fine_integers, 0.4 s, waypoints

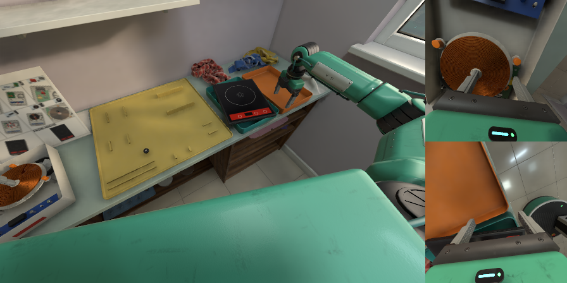R 618 -468 886, 0 0 -100, -100 -7 0, 100. L 386 687 868, 0 0 -100, -56 83 0, 79. Base. Camera 122 -13 1361, 54 -11 -83, -20 -98 0
61820,-46842,88603,-22952,21408,16,10000,38637,68727,86769,9161,-30034,60,7882,0,0,0

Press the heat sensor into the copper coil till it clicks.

61854,-46861,88555,-22962,21415,44,10000,38731,68628,86734,9169,-30031,72,7382,-13,-8,-4
